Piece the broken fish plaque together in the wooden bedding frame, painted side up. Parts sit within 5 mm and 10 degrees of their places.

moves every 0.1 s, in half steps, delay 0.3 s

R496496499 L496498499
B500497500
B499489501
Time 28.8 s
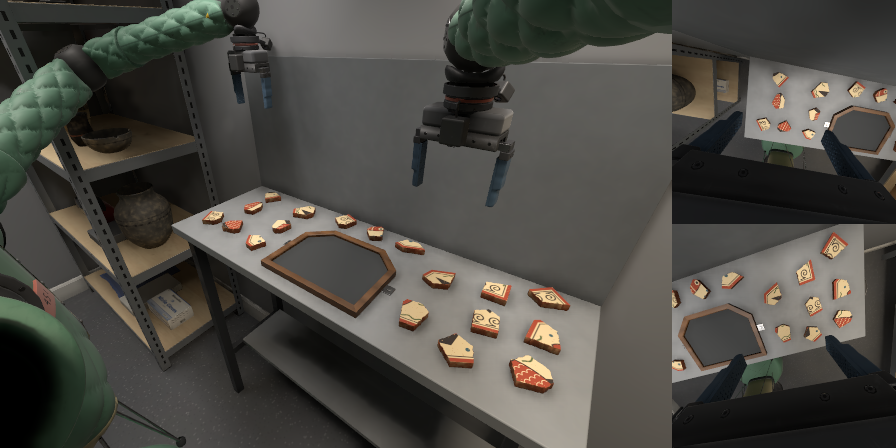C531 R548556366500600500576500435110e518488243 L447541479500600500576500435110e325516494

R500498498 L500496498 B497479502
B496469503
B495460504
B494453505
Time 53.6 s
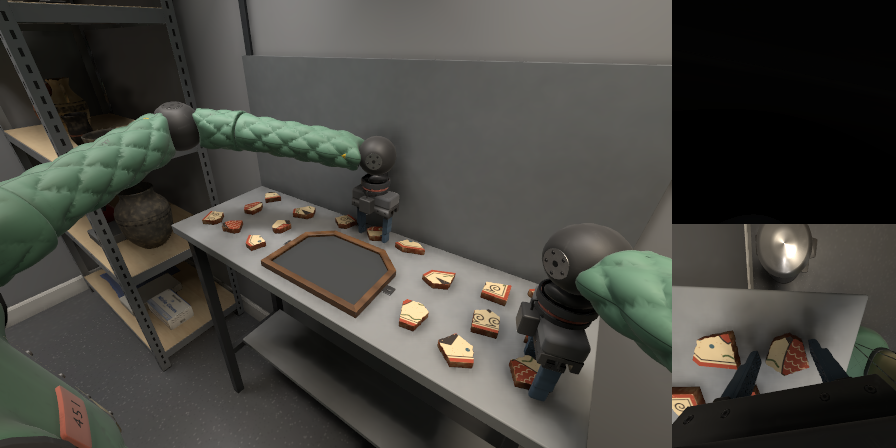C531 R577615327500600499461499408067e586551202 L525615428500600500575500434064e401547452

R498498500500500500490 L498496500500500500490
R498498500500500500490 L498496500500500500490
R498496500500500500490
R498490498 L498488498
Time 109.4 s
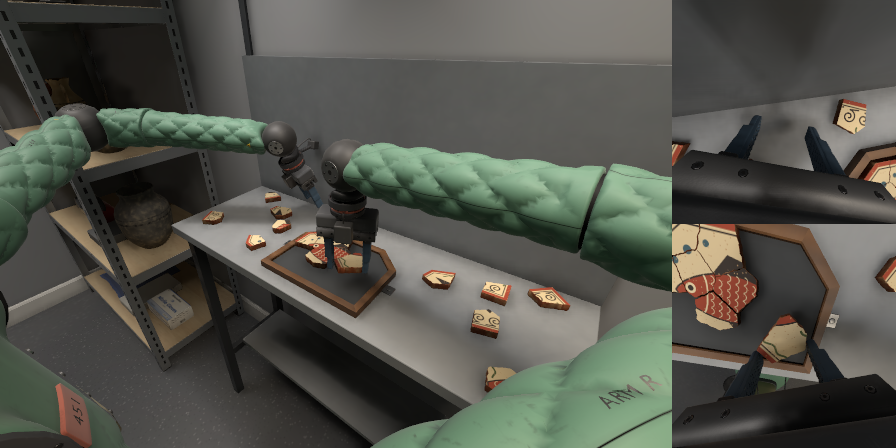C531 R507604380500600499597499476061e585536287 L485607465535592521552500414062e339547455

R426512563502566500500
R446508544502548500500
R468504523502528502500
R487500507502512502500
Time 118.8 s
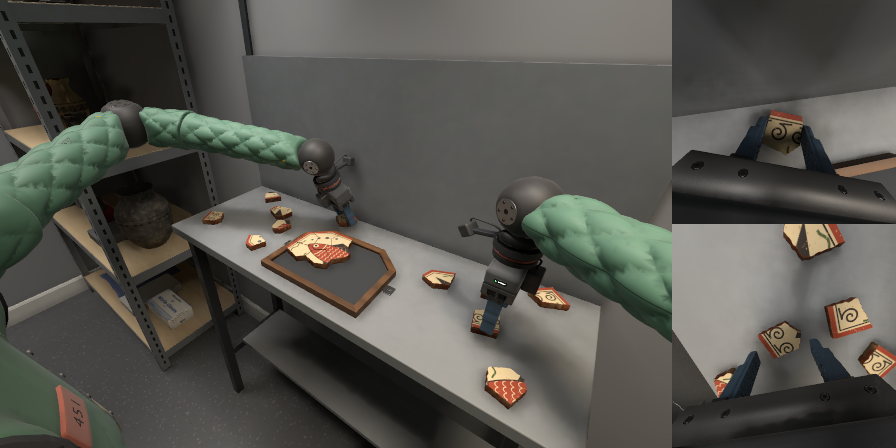C531 R571610351499600500565500576070e593552226 L509613447534592521552500414047e366546457

L478476472502438502500e536492498
L471490463500420502500e551500499
L469496460500408500500e562490495
L464498455500400500500e570484491
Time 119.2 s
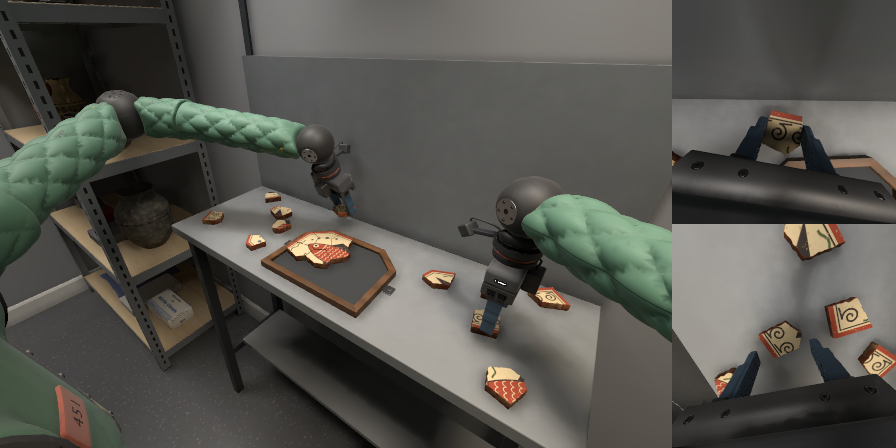C531 R571610351500600500565500576070e592552226 L507604444530591528568500427047e367540456

L460498449500398500500e572492490
L459496445500394500500e570496491
L459498443500392502500e567498489
L461498441500390502500e563462480
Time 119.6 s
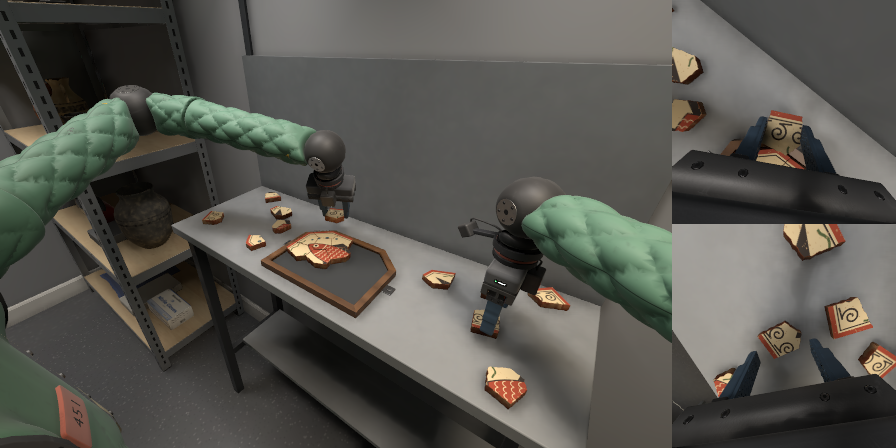C531 R571610351499600500565500576070e593552226 L501604437509591539598500478047e377537455

L462496439500390500500e552442474
L464494436500392500500e537434473
L464498436498392500500e522458481
L467496435498390500500e507482492
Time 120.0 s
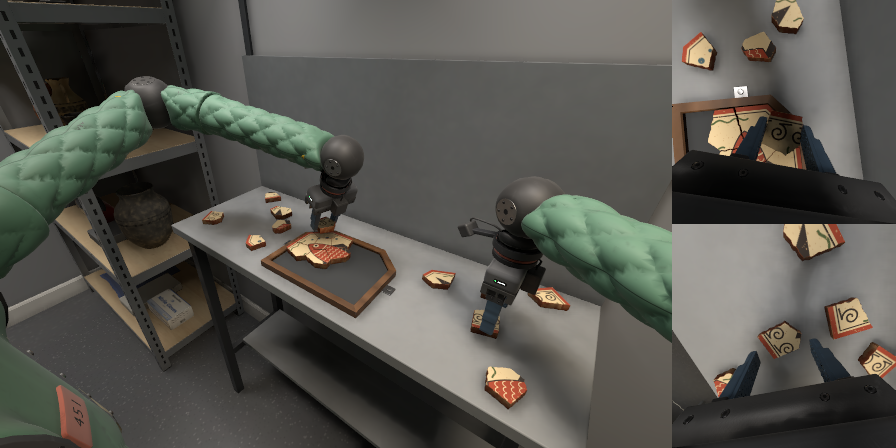C531 R571610351499600500565500576070e593552227 L493604425478591534584500555047e389532452

L467500435498392500500e491504504
L471504433500390498500e477506507
L474508436500394498500e464524514
L479510441498402498500e457532518
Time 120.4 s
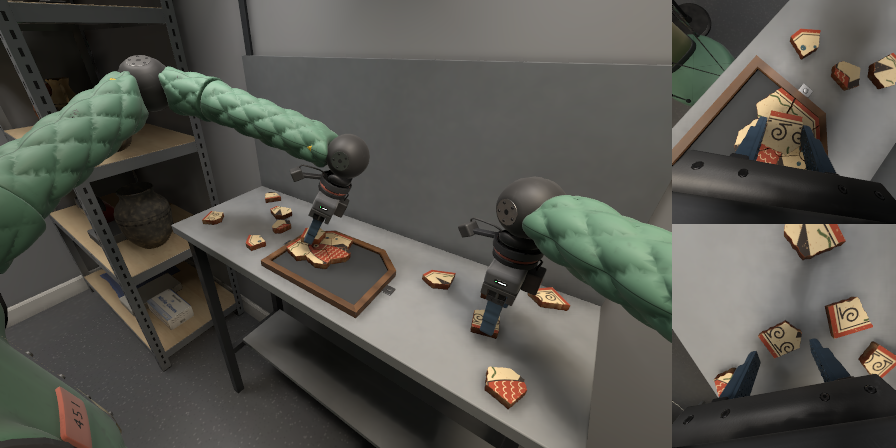C531 R571610351499600500565500576070e593552227 L486604412460591509519499598047e392522448

L481512451498414500500
L488510464498436500500
L493506477498462498500
L495502489498480498500
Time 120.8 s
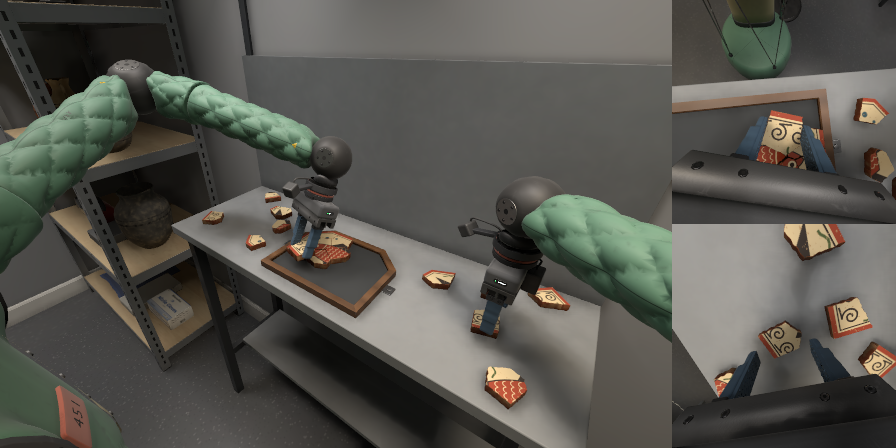C531 R571610351500600500565500576070e593552227 L480606397468592476439499579047e383524450

hold
hold
R496500501 L498500498500498500500
R496504501 L498502498502496500500
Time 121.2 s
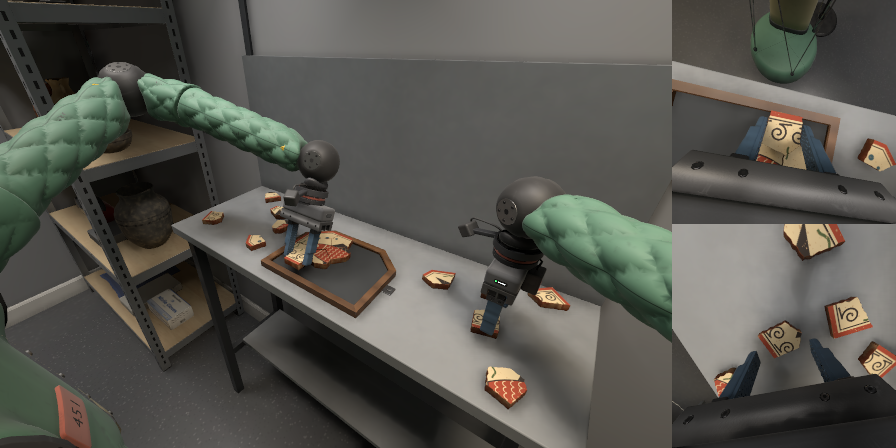C531 R571610351500600500565500576070e593552226 L479608393475591467420500561047e377525451

R498508498 L498502500
R498512498 L498504500
R498512498 L498506498
R498512500 L498506500
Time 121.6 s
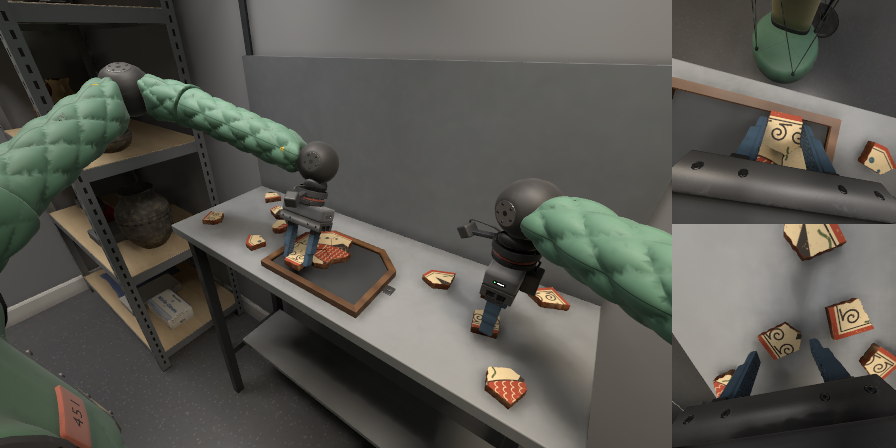C531 R570611351500600500565500576070e593553227 L479608393476591468419500559047e377525451

R498508500 L498504502500504500500
L499504504500506500500
R498498498 L499506504500506500500
L498508500
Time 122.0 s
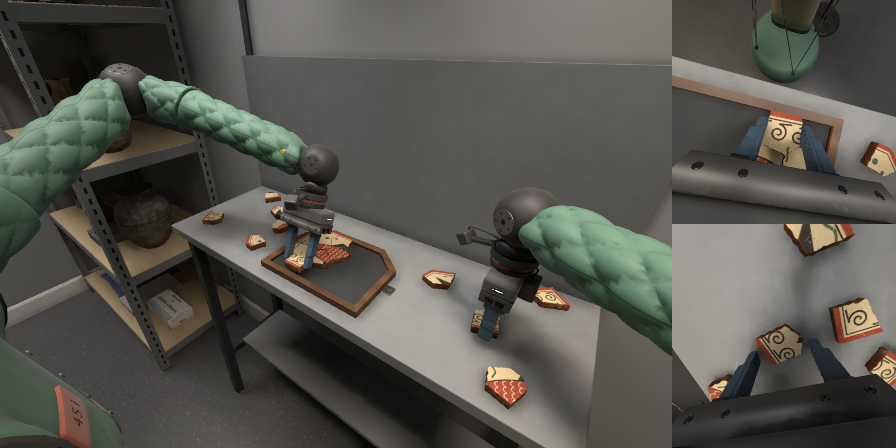C531 R571615351499600500565500576070e593554227 L479610393476591468420500559047e377526452

L498508498
L498508498
L498504500
L498502500
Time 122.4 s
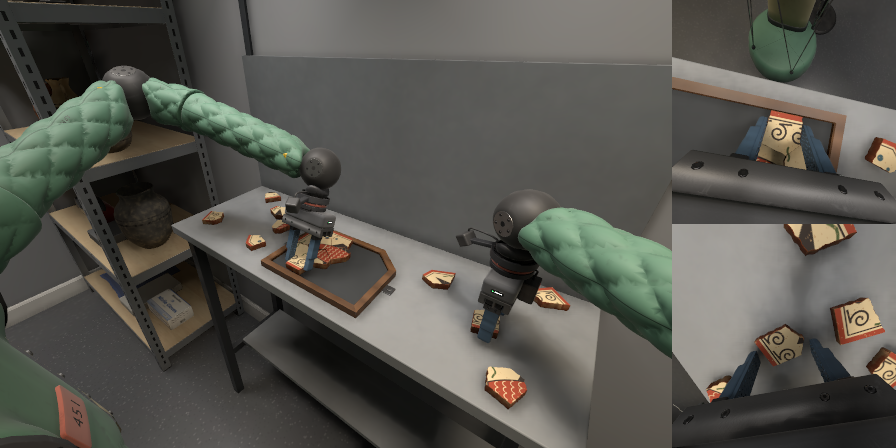C531 R571615351499600500565500576070e593554227 L479612393474591469422499562047e379527452

hold
hold
R498498500500500498460 L498500498500500500510
R498498500500500498460 L498500498500500500506
R496496501500500500460
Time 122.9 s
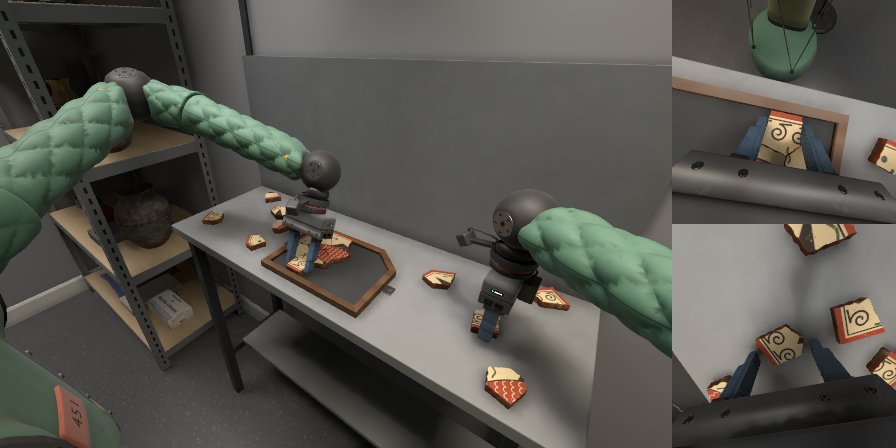C531 R571615351500600500565500576070e593554227 L479613394475591468422500562047e379528452

R496496499500500500490
R498490498500500500490 L496494501
R498480498500500500490 L496486501
R496466501 L498476500
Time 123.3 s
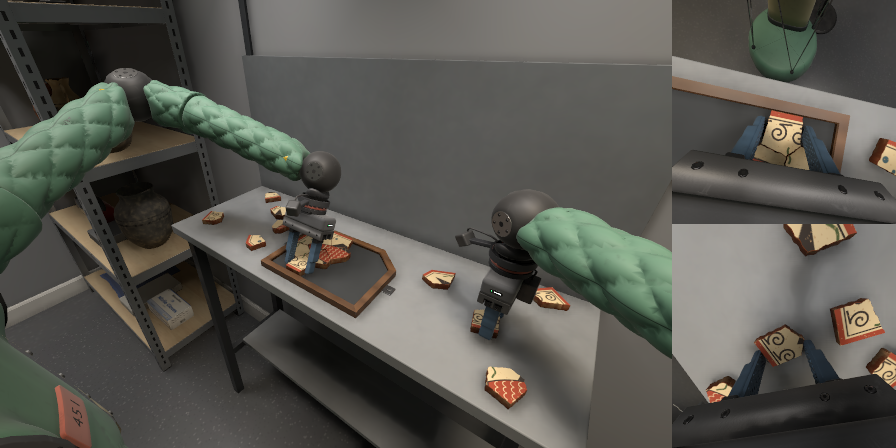C531 R570615351500600500565500576054e593554227 L479613393474591468422500562053e379528452

R496452501 L496464501e503486495
R483450506500502500500 L490462512502512498500
R462458514500504500500e502478530 L483468532503534497500
R434472527500506500500 L472482561505558495508
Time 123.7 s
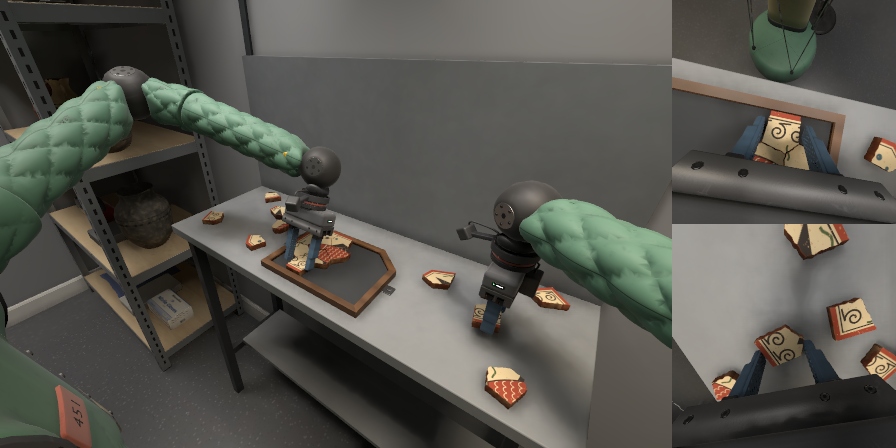C531 R570610351500600500565500576054e593553227 L479610394474591468422500562053e378527452

R410486538500508500500 L463492586504580491500
R391496544500510500500 L459498603504596489500e469518507
R389496545500510500500e502484592 L461498605504600489500e460516507
R391496542500510500500e499482597 L461496603503602487500e446518506
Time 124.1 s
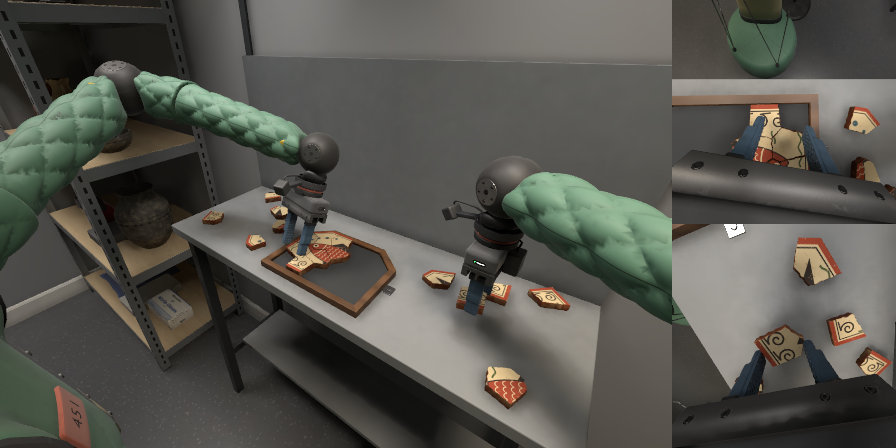C531 R560603355500600500568500573054e593549232 L475605403469593480445500584056e375524451

R392496542500510500500e495484599 L462498598501600487500e434526506
R391498542500510502500e490486605 L464498598497600488500e426532506
R395498543500510502500e486488603 L468500595495596489500e423536504
R399498543500510500500e482490604 L469500593494594489500e420534501
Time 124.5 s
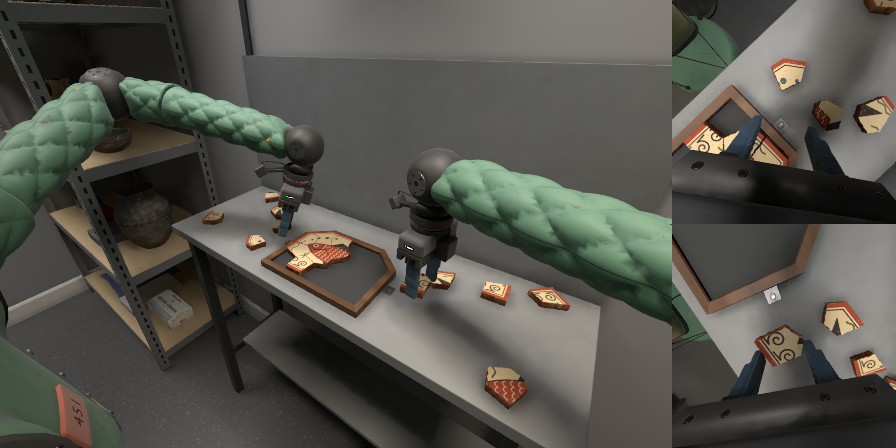C531 R538603365501600500573500568054e593545250 L468605426472596504516501599061e364527453

R404502537500510500500e479492599 L469498584492590492500e428534497
R406504537500510502500e477494599 L470496580492588493500e431534495
R413508533500508502500e475498591 L472498576491586496500e441532494
R422510529502508500500 L472498576491586496500e452530494
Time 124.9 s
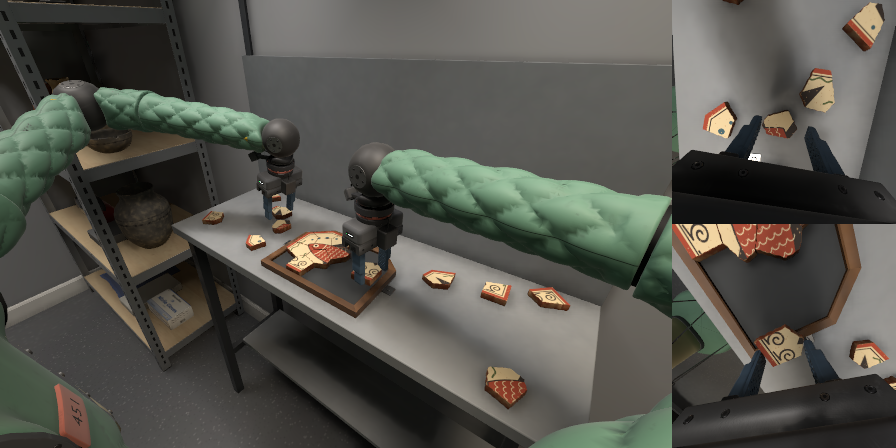C531 R518603374501600500578500563054e591541271 L462605444485598514571501570061e346533453

R432510525502506500500 L470498578489586498500e458530495
R453506518500504502500 L469502574490586500500e473528498
R468506511500504502500 L469508574490588502500e482528500
R485502505 L471510574493586504500e497522503
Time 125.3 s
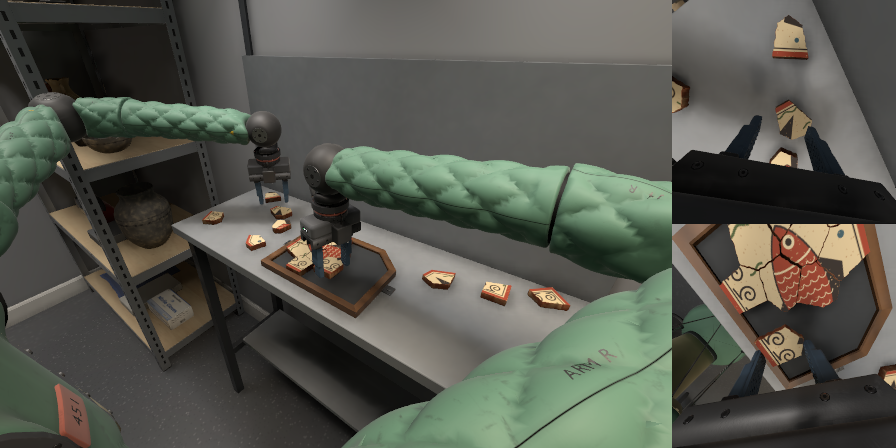C531 R497606382501600500582499557054e585538291 L455605463499599511600500505061e330540451

R494498499 L471514572493582506500
L476512557495564505500
L483506536497542503500
L491502516498522502500
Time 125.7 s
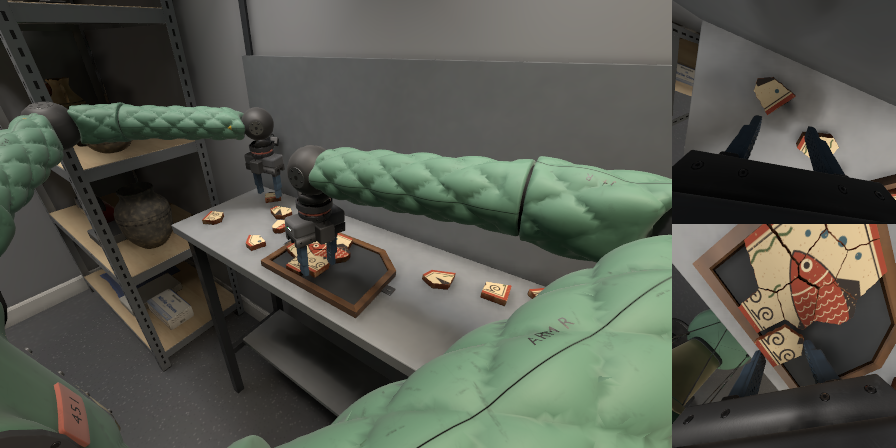C531 R491607385500600500584500555054e582538298 L448608480502600503583500444061e324545451

L497498503
hold
hold
hold
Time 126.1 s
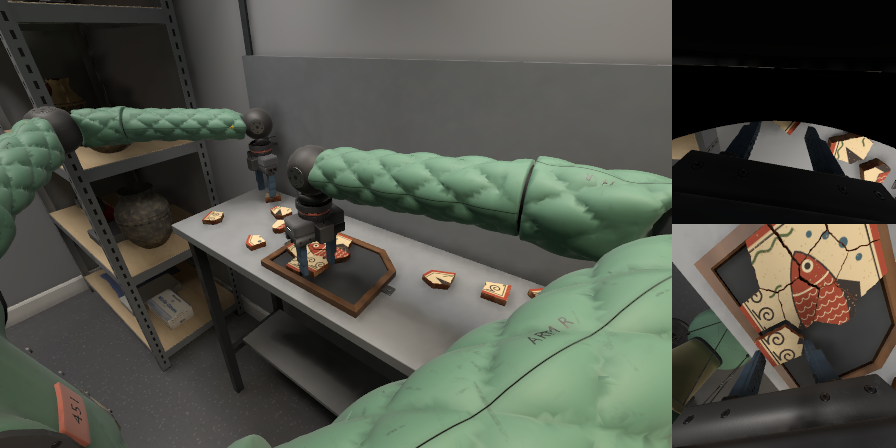C531 R491607385500600500583500555054e582538299 L445610488500600500565500424061e323547451

hold
R500498498
R502498498
R503498495 L503496495500502500500
hold
R501498496
hold
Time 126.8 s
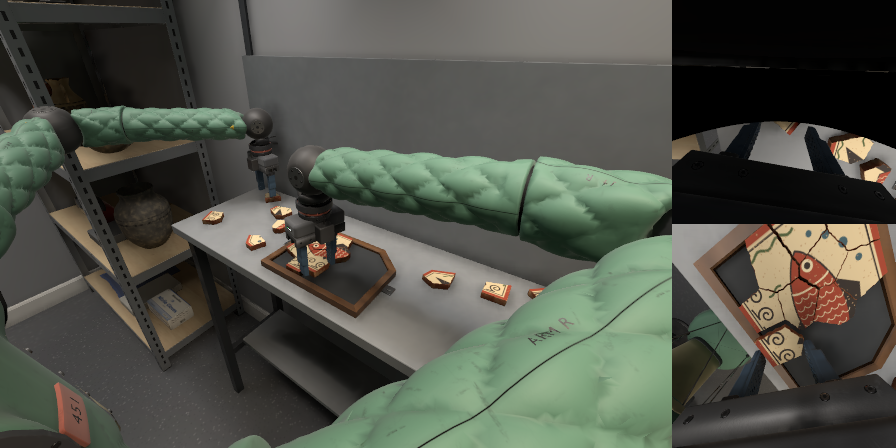C531 R491607385500600500583500555054e582538299 L445610488500600500565500424061e324547451

hold
R500498498 L500498498
R500500498 L500502498
R500502498 L502508498
R500504498 L502512498
R500506498 L500514498
